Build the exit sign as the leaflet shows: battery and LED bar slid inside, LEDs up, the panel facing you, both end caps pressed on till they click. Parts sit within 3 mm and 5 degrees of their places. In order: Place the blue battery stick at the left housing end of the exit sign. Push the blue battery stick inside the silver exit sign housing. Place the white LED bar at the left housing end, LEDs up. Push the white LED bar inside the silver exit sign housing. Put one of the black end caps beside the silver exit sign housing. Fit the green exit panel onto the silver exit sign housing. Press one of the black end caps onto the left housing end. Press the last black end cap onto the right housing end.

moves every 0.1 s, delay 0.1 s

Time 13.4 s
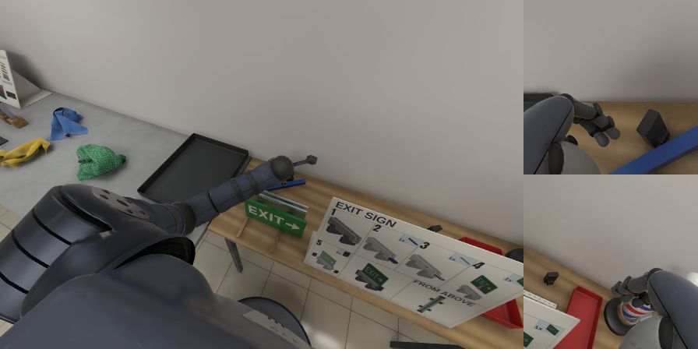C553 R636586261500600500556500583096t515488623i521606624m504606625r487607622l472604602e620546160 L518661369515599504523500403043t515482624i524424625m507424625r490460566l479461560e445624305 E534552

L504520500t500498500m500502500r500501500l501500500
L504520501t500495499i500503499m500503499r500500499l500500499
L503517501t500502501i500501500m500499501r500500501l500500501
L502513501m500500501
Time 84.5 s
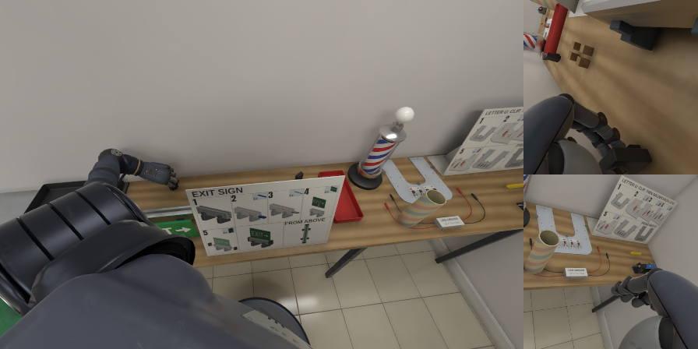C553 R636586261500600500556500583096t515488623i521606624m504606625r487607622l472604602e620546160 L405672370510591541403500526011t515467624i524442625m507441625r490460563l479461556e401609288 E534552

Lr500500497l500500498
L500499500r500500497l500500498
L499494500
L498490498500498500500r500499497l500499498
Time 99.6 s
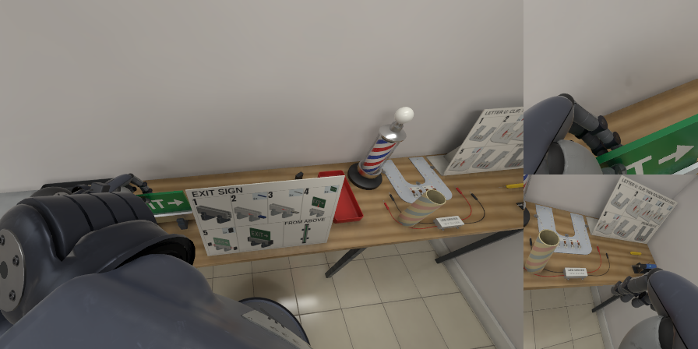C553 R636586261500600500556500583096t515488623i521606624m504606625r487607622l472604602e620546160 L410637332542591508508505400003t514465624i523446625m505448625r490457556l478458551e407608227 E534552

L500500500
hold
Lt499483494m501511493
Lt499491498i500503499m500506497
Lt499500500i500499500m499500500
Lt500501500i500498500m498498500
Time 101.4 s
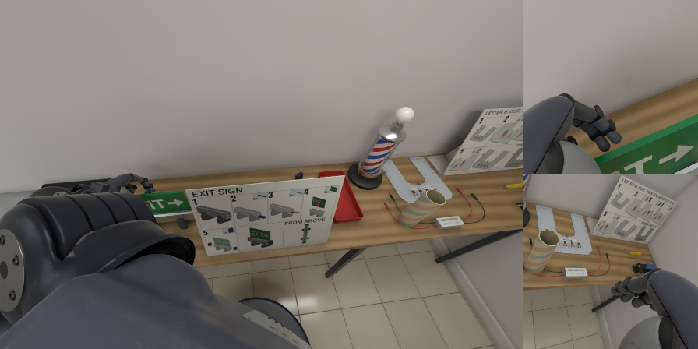C553 R636586261500600500556500583096t515488623i521606624m504606625r487607622l472604602e620546160 L410636332542591508508505400032t515477624i523430625m506430625r490460565l478461557e406607227 E534552

L490477502
L489480511500500498500t500501500i500498500m500498500
L490490525500499495500
L488501533500498493500t500503500i500497500m500497500
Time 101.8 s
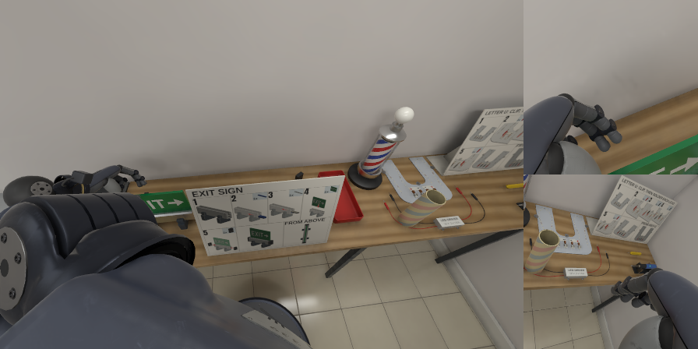C553 R636586261500600500556500583096t515488623i521606624m504606625r487607622l472604602e620546160 L406628334543590508508505400033t515477624i524429625m506429625r490460566l478461559e401604230 E534552

L486510532500498492500
L483518527500498492500t500504500i500496500m500496500
L479524522500498492500
L475530517500497492500t500504500i500496500m500496500
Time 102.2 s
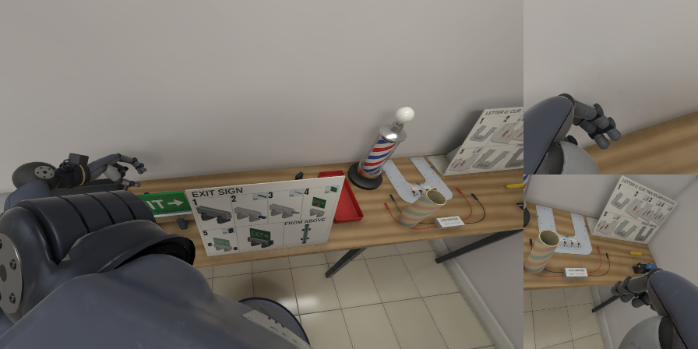C553 R636586261500600500556500583096t515488623i521606624m504606625r487607622l472604602e620546160 L400631347554584509511503401039t515480624i524426625m506426625r490460566l478461559e397607243 E534552

L471535513500497491500
L469539507500498491500t500504500i500496500m500496500
L469543502501498492500
L471543498501497493500t500504500i500497500m500497500
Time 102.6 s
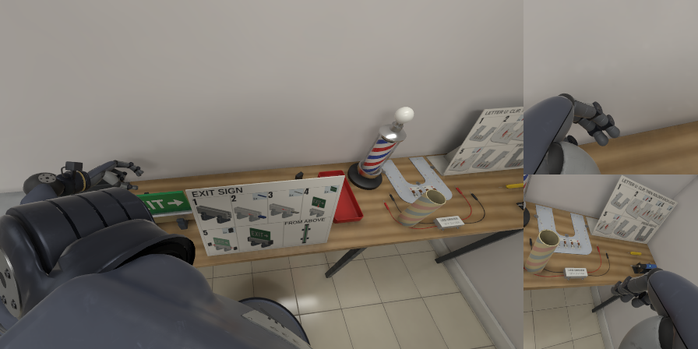C553 R636586261500600500556500583096t515488623i521606624m504606625r487607622l472604602e620546160 L388646353565576511515501401047t515484624i524422625m506422625r490460566l478461559e397610255 E534552

L473538495500497493500
L478529495500498495500i500498500m500498500
L485521496500499497500
L492513497
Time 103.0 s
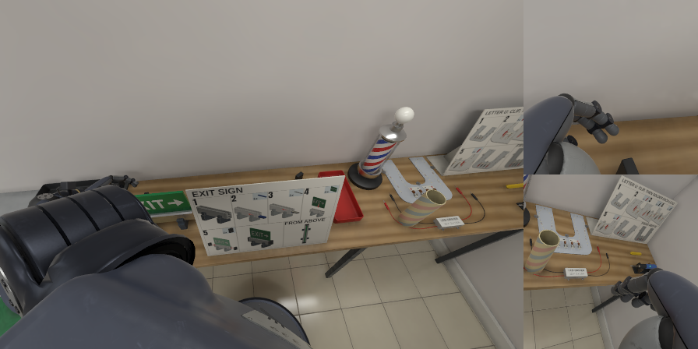C553 R636586261500600500556500583096t515488623i521606624m504606625r487607622l472604602e620546160 L378661352572568514518501402054t514488624i524419625m506419625r490460566l478461559e398611267 E534552

L497505499
L499501500499500500500
hold
hold
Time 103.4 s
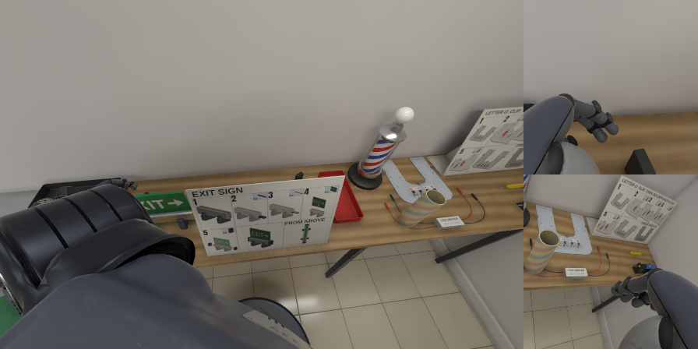C553 R636586261500600500556500583096t515488623i521606624m504606625r487607622l472604602e620546160 L375665351573567514518500402055t515488624i524418625m506418625r490460566l478461559e397611271 E534552

L506506500t501497500i499501500m500501500l501500500
L512512501t501492500i499504500m500504500r500500498l501500499
L517515502t500496500i500502500m500502500r500500499l501500500
L518516502t501489499i500506500m500506499r500500498l500500499
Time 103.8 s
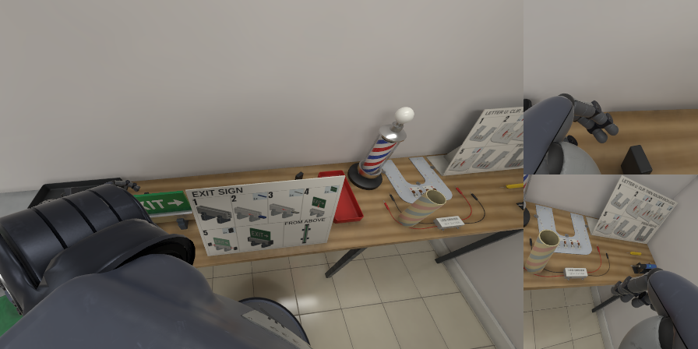C553 R636586261500600500556500583096t515488623i521606624m504606625r487607622l472604602e620546160 L377668351573567513518500402051t515485624i523419625m506419625r490460566l479461559e399612271 E534552

L515514501t500503500i500501500m500501500r500500501l500500501
L511509502t500504500
hold
L501501500
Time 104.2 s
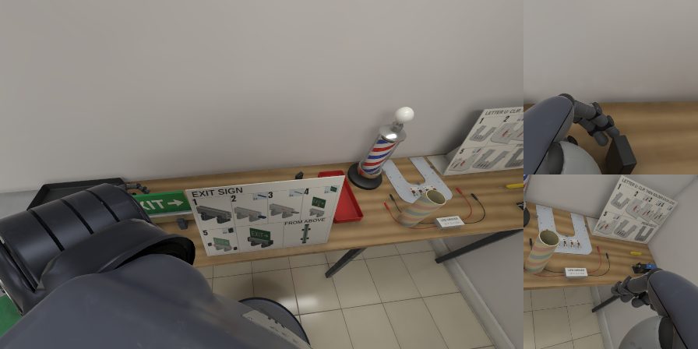C553 R636586261500600500556500583096t515488623i521606624m504606625r487607622l472604602e620546160 L384674352573567513518500402046t515483624i523422625m506422625r490460566l479461559e403616270 E534552

Lt500496500i500504500m500504500
Lt500495500i500505500m500505500
Li500505500m500505500
Lt500496500i500505500m500505500
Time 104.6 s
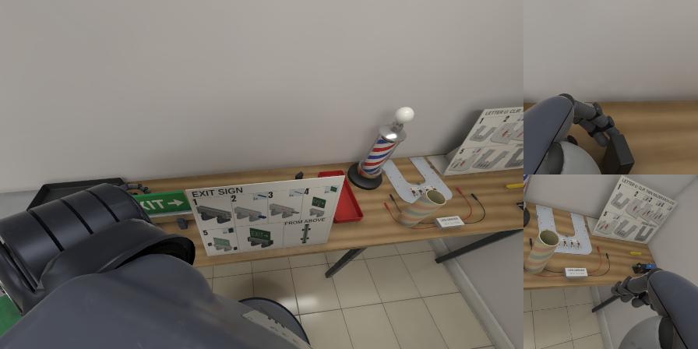C553 R636586261500600500556500583096t515488623i521606624m504606625r487607622l472604602e620546160 L384674352573567513518500402044t515483624i523424625m506424625r490460566l479461560e403616270 E534552

Lt500497500i500505500m500505500
Lt500497500i500505500m500505500
Lt500497500i500505500m500505500
Lt500501500i500505500m500505500
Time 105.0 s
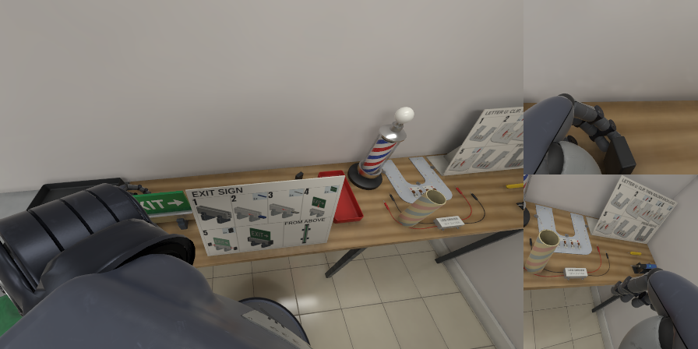C553 R636586261500600500556500583096t515488623i521606624m504606625r487607622l472604602e620546160 L384674352573567514518500402033t515478624i523431625m506431625r490460566l479461560e403616270 E534552

Lt500496499i500502499m500502499
Lt501486497i499505498m500504497r500500497l500500498
Lt502476494i499507497m500507496
Lt502477494i499509498m500509497r500500497l501500497
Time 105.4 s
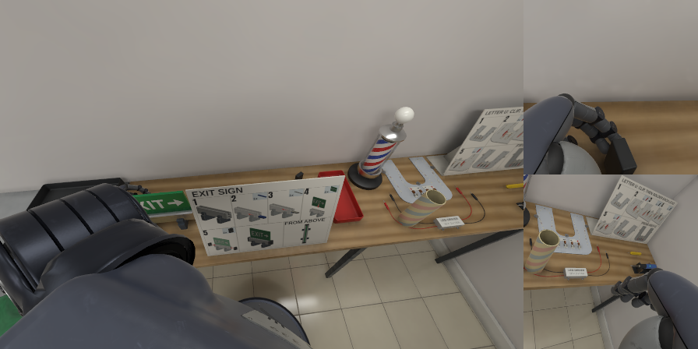C553 R636586261500600500556500583096t515488623i521606624m504606625r487607622l472604602e620546160 L384674352573567514518500402030t515478624i524433625m506433625r490460566l479461559e403616270 E534552

Li499511497m500510497r500500497
Lr500500497l501499497
Lm499511496r500500497
Lr500500497l500500498
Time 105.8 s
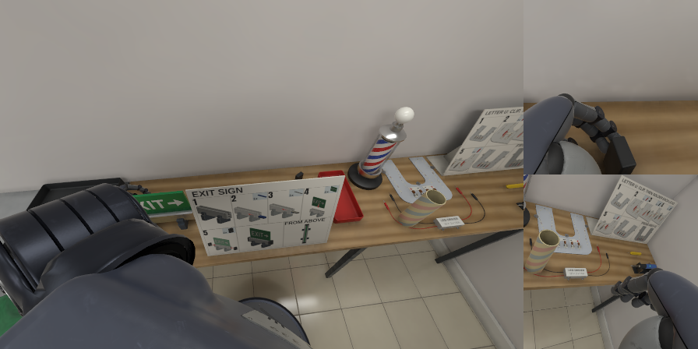C553 R636586261500600500556500583096t515488623i521606624m504606625r487607622l472604602e620546160 L384674352573567514518500402029t516476624i524432625m507432625r490460562l479461556e403616270 E534552

Lr500499497l500500498
L500498500
L499493498r500499498l500499498
L496488495
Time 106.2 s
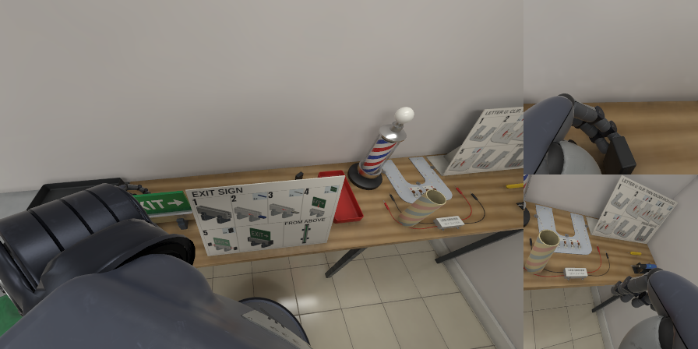C553 R636586261500600500556500583096t515488623i521606624m504606625r487607622l472604602e620546160 L384673352573567514518500402029t516476624i524432625m506433625r490459558l479460553e403616269 E534552

L491487488501501500500
L485489481500502500500r499499499l500499499
L480491474500502500500
L477492469500502500500
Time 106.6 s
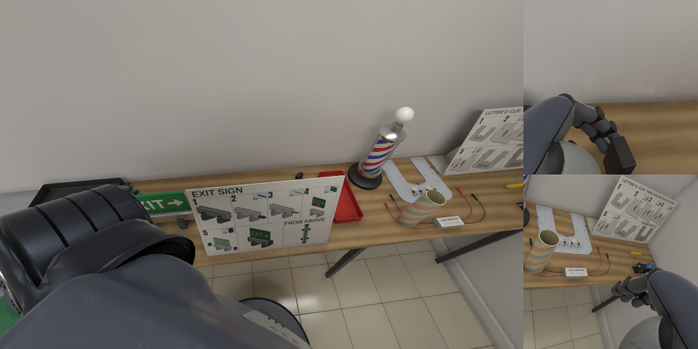C553 R636586261500600500556500583096t515488623i521606624m504606625r487607622l472604602e620546160 L380669347573567513517500401029t516476624i524432625m506433625r490459557l479459552e401614265 E534552

L479492465500503499500r500498499
L484491464500503500500
L494493469500502500500
L504496477500502500500
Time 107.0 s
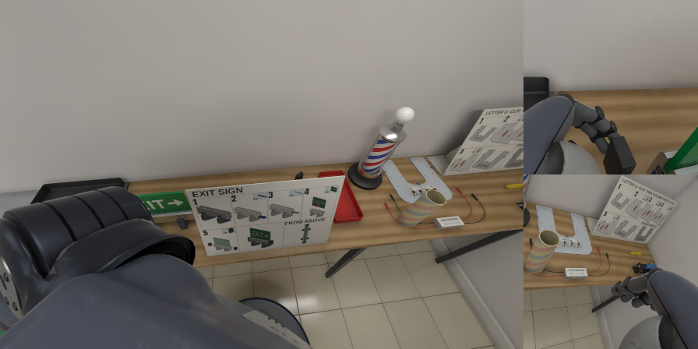C553 R636586261500600500556500583096t515488623i521606624m504606625r487607622l472604602e620546160 L371665330573567510513500401029t516476624i524433625m506433625r490457556l478458551e397610259 E534552

L511499489
L513501498
L509501501
hold
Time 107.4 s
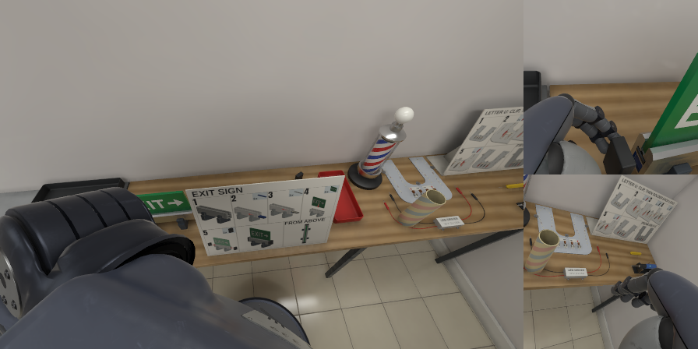C553 R636586261500600500556500583096t515488623i521606624m504606625r487607622l472604602e620546160 L375664326574567509512500401029t516476624i524433625m506433625r490457556l478458551e399612252 E534552

L500500500500500499500
hold
hold
hold
L502499501500501500500
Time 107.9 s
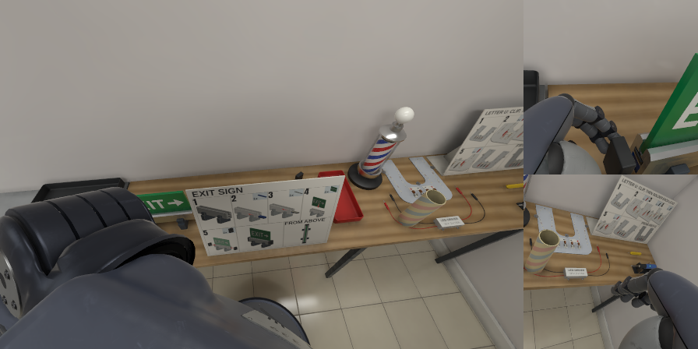C553 R636586261500600500556500583096t515488623i521606624m504606625r487607622l472604602e620546160 L375664326574567509512500401029t516476624i524433625m506433625r490457556l478458551e400612251 E534552

L504499502500502500500
L505499502500502500500
L505499502
L506500501
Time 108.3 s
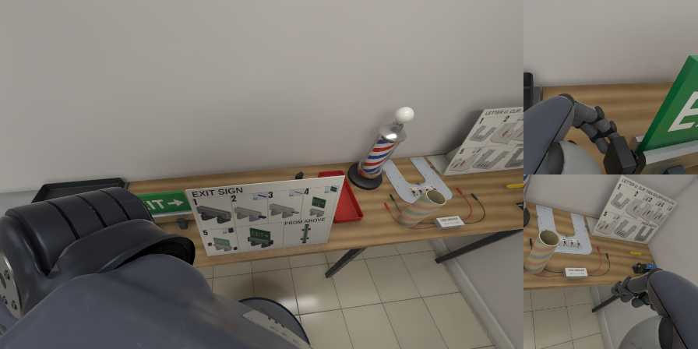C553 R636586261500600500556500583096t515488623i521606624m504606625r487607622l472604602e620546160 L377664327574567507510500400029t516476624i524433625m506433625r490457556l478458551e400612252 E534552

L506501501
L505500501
L505499501
L506499500
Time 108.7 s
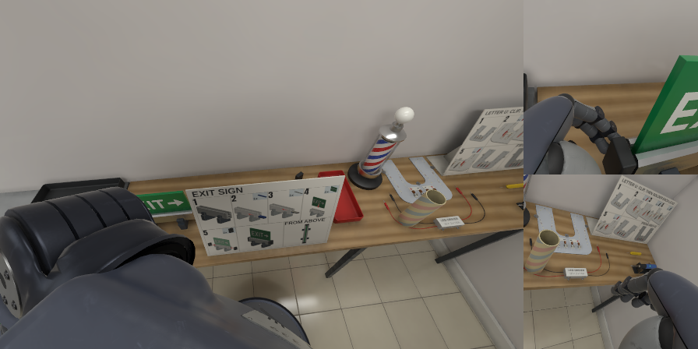C553 R636586261500600500556500583096t515488623i521606624m504606625r487607622l472604602e620546160 L379664327574567507510500400029t515476624i524433625m506433625r490457556l478458551e401613250 E534552

L506499500
L507499500
L508499500500501499500
hold
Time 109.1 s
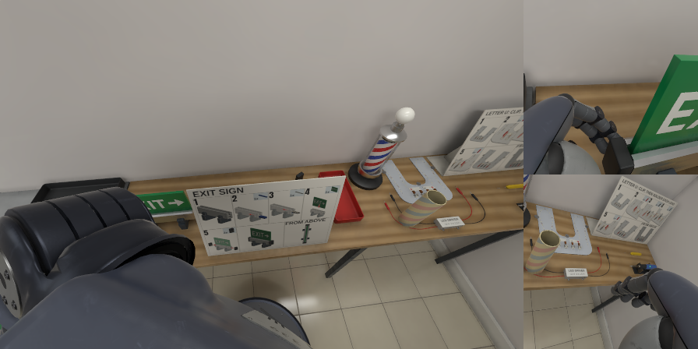C553 R636585261500600500556500583096t515488623i521606624m504606625r487607622l472604602e621546160 L381664327574567508510500401028t514476624i523433625m505433625r490457556l478458551e403614249 E534552

hold
hold
L505499500
L503499500
L501499499
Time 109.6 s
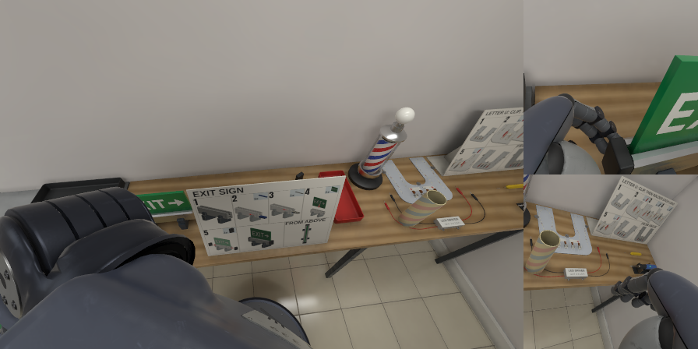C553 R636585261500600500556500583096t515488623i521606624m504606625r487607622l472604602e621546160 L381664327574566507510500400028t514476624i523433625m505433625r490457556l478458551e402613249 E534552

L499499500
L497499500
L496499500
L500499500
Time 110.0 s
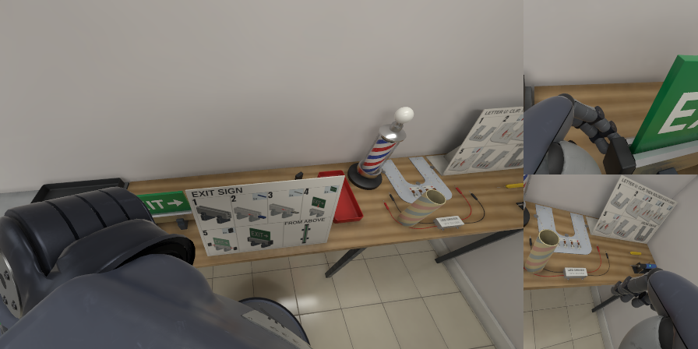C553 R636586261500600500556500583096t515488623i521606624m504606625r487607622l472604602e620546160 L380664327575566507509500400029t515476624i524433625m506433625r490457556l478458551e401613250 E534552

L501499500
hold
hold
hold
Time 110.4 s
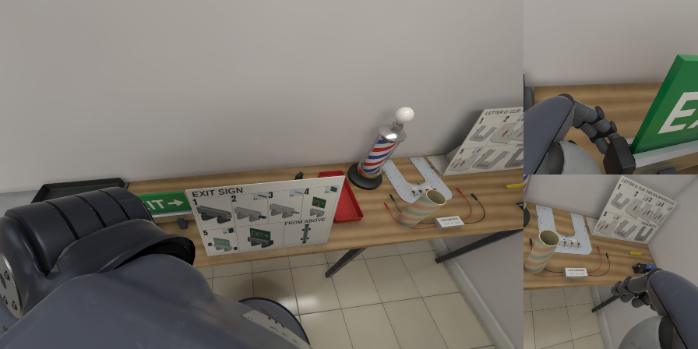C553 R636586261500600500556500583096t515488623i521606624m504606625r487607622l472604602e620546160 L380664327575566507509500400029t515476624i524433625m506433625r490457556l478458551e401613250 E534552

hold
L500499499t502483496i499508498m500507498
Lt501494499i500503499m500503499
Lt500501500i500499500m500499500
Lt500502500i500498500m500498500
Lt500503500i500497500m500497500
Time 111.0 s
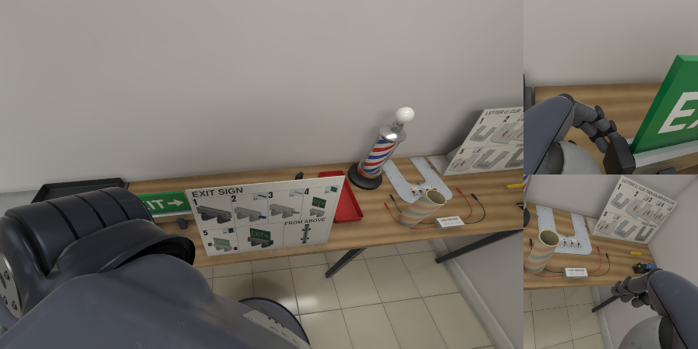C553 R636586261500600500556500583096t515488623i521606624m504606625r487607622l472604602e620546160 L380664327575566507509500400032t515478624i524431625m506431625r490457556l478458551e401613250 E534552

Lt500504500i500496500m500496500
Lt500508500i500491500m500490500r500502503l500500503
Li500492500r500504505l500501503
Li500494500r500501505l501502506
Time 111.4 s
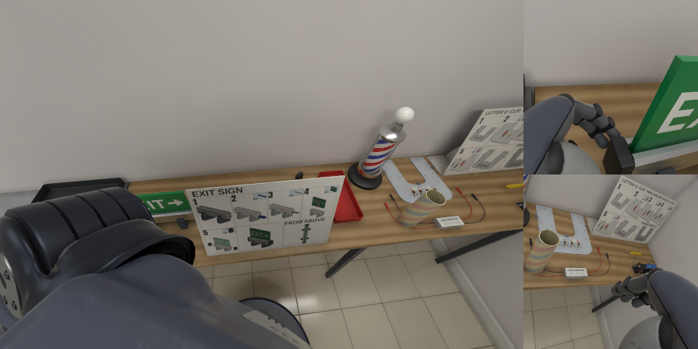C553 R636586261500600500556500583096t515488623i521606624m504606625r487607622l472604602e620546160 L380664327575566507509500400045t515484624i524424625m506423625r490458558l478458553e401613250 E534552

Lr500501503l500501503
R500500499 Lr500500502l500500503
Lr500500502l500500502
L499499501r500500502
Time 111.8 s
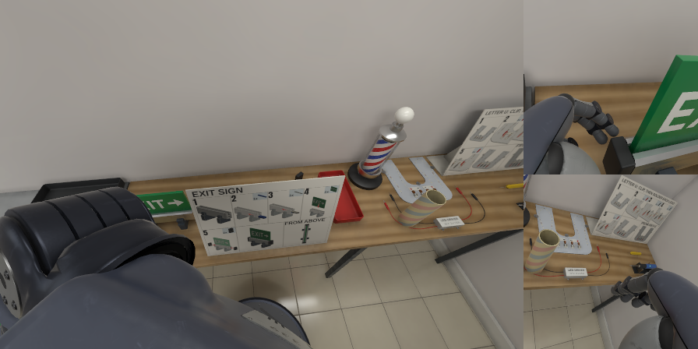C553 R636586261500600500556500583096t515488623i521606624m504606625r487607622l472604602e620547160 L380664327575566507509500400052t515487624i524420625m506420625r490460562l478460557e401613250 E534552

L494495501r500500502
L489490501r500500502l500500501
R500500501 L484485503500501501500r500500502
L483481508500502502500l500501501
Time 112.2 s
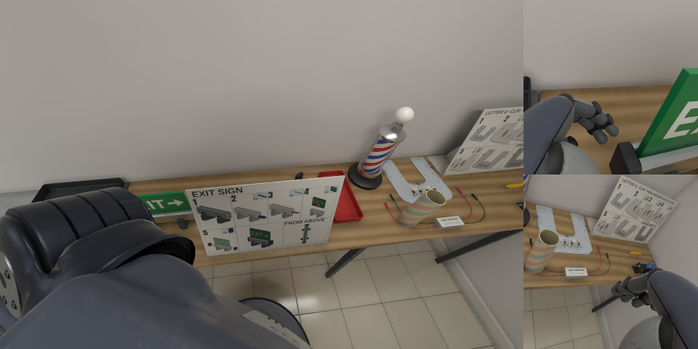C553 R636586261500600500556500583096t515488623i521606624m504606625r487607622l472604602e620547160 L377661328575566507509500400052t515487624i524420625m506420625r490459565l478460559e400612251 E534552

L491481521500504504500
L502482532499506506500
L512484536499507507500
L518485534500508507500l501500500
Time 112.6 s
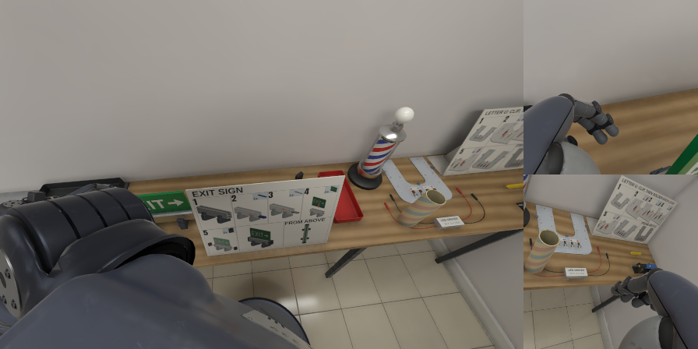C553 R636586261500600500556500583096t515488623i521606624m504606625r487607622l472604602e620546160 L374653338570571501502500400052t515487624i524420625m506420625r490460566l478461559e394607258 E534552

L523485530501508507500
L527485526501508507500i500499500m501499500
L532486523501508507500
L537487520501508507500
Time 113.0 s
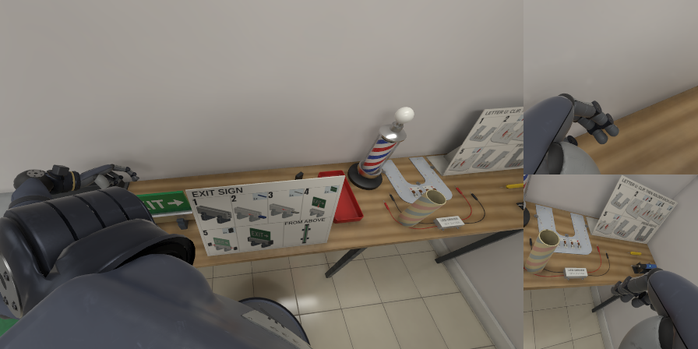C553 R636586261500600500556500583096t515488623i521606624m504606625r487607622l472604602e620546160 L385647351561579493489500401052t515487624i524420625m506419625r490460566l479461559e393606264 E534552

L543488517501509507500
L549488513502509507500t500501500
L552490510502509507500e501501499
L554493507502509507500
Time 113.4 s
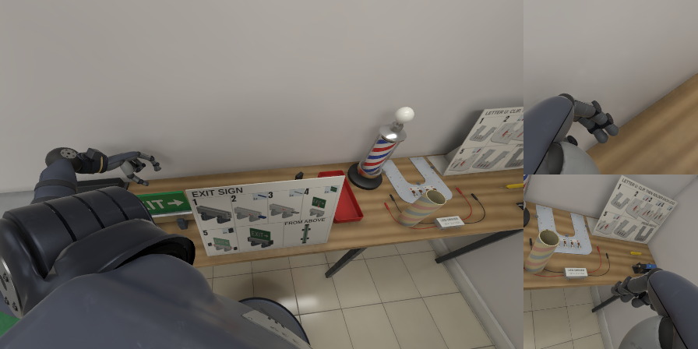C553 R636586261500600500556500583096t515488623i521606624m504606625r487607622l472604602e620546160 L402642357552585488477500403053t515487624i524419625m507419625r490460566l479461559e394607265 E534552

L554491506503509507500
L553488506503509507500
L552488505503508507500
L552489505503508507500
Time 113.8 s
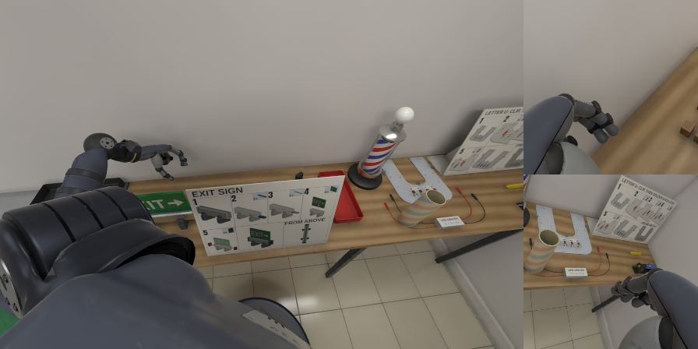C553 R636586261500600500556500583096t515488623i521606624m504606625r487607622l472604602e620546160 L428638360538591484462499407053t515487624i524419625m507419625r490460566l479461559e394607268 E534552

L552490504504509506500
L552490504504509506500i500499500m500499500
L552489504504509506500
L551487506504509506500
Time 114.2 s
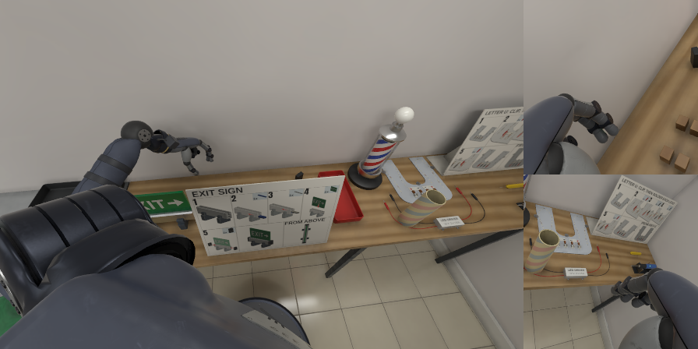C553 R636586261500600500556500583096t515488623i521606624m504606625r487607622l472604602e620546160 L451633362526595485450500413054t515488624i524419625m507419625r490460566l479461559e394606277 E534552

L551484506504509506500
L551482505505509506500t500501500
L548479504505509506500
L546475504505509506500
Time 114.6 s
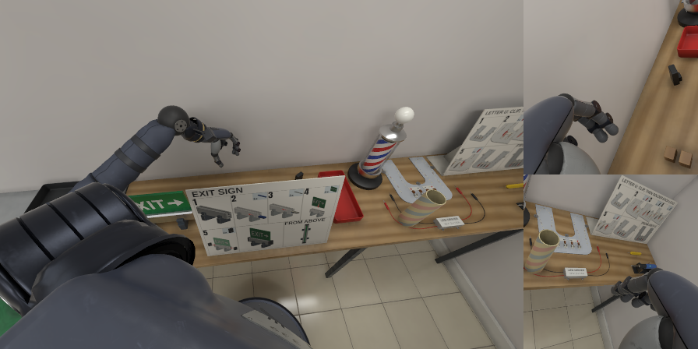C553 R636586261500600500556500583096t515488623i521606624m504606625r487607622l472604602e620546160 L473626365514598488438499421055t515488624i524418625m507418625r490460566l479461559e396601295 E534552

L546472504506509505500
L546470503506509505500e533496541
L541470501505508504500
L535472499505507503500
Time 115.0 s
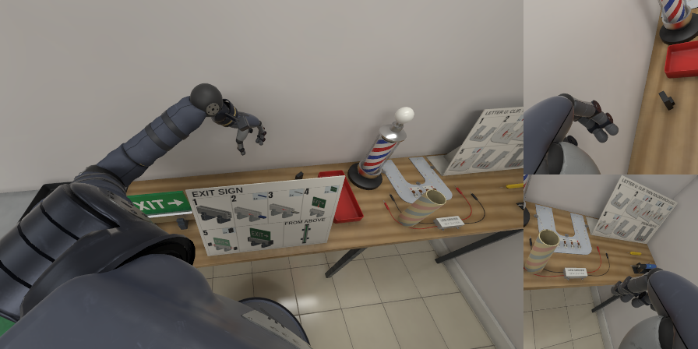C553 R636586261500600500556500583096t515488623i521606624m504606625r487607622l472604602e620546160 L493614366503600495428499431055t515488624i524418625m507418625r490460566l479461559e407597314 E534552

L524478499504505503500
L514485499502504502500
R499499499 L506493500
hold
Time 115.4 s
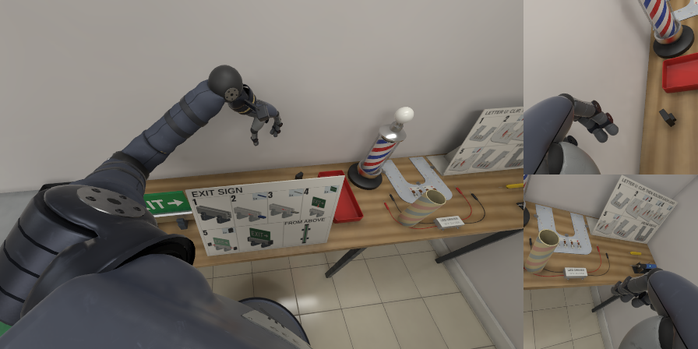C553 R636586261500600500556500583096t515488623i521606624m504606625r487607622l472604602e620546160 L502605366499600500423499436055t515488624i524418625m507418625r490460566l479461559e418596325 E534552

hold
hold
L500499500e494493501
Le485479505
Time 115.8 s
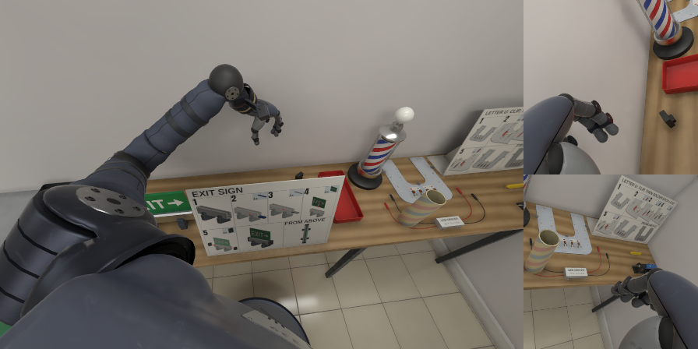C553 R636586261500600500556500583096t515488623i521606624m504606625r487607622l472604602e620547160 L503606366499600500423499436055t515488624i524418625m507418625r490460566l479461559e419596325 E534552

Le480470506
Le481468506
Le484469505
R500500501 Le487471504
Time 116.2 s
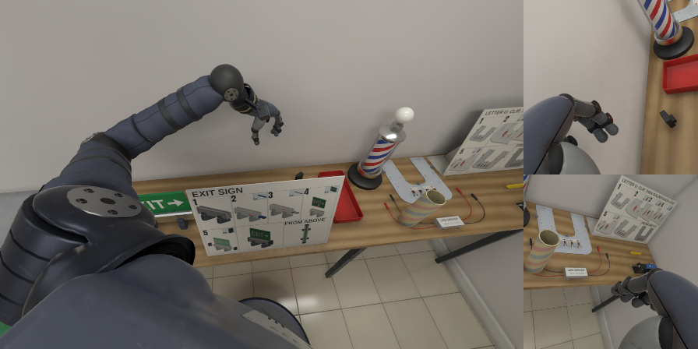C553 R636586261500600500556500583096t515488623i521606624m504606625r487607622l472604602e620547160 L503605366499600500423499436055t515488624i524418625m507418625r490460566l479461559e412584327 E534552

Le489473503
Le491476502
Le493478502
Le494480501
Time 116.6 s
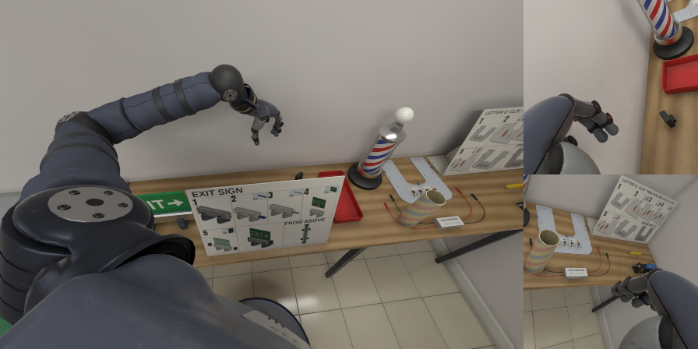C553 R636586261500600500556500583096t515488623i521606624m504606625r487607622l472604602e620545160 L502606366499600500423499436055t515488624i524418625m507418625r490460566l479461559e408572329 E534552

Le495482501
L500500499e496482501
Le497484501
Le498484501
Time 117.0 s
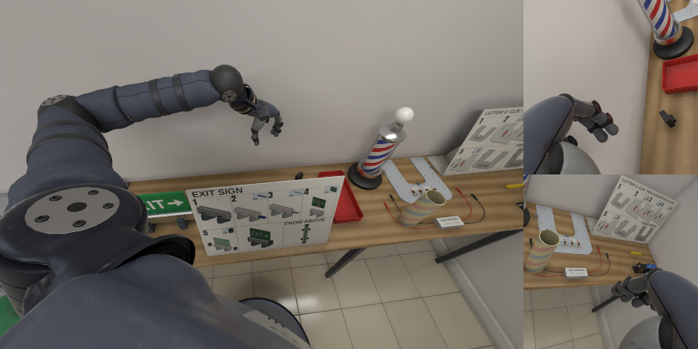C553 R636586261500600500556500583096t515488623i521606624m504606625r487607622l472604602e620546160 L502606366499600500423500436055t515488624i524418625m507418625r490460566l479461559e406564330 E534552

Le497485500
Le499486501
Le499484501
Le499486501
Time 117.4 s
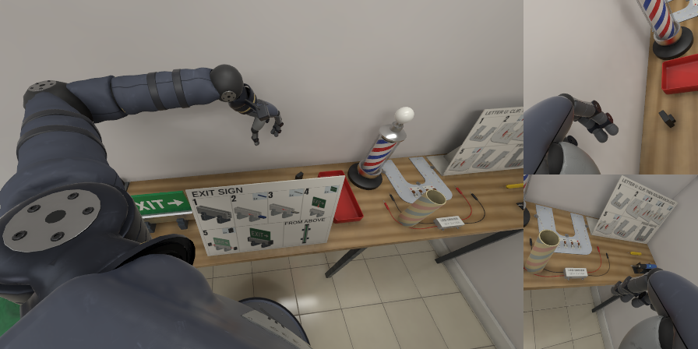C553 R636586261500600500556500583096t515488623i521606624m504606625r487607622l472604602e620545160 L502605366499600500423500436055t515488624i524418625m507418625r490460566l479461559e406557330 E534552

Re500501500 Le500486500
Re500501500 Le500486500
Le500488500
L500500500
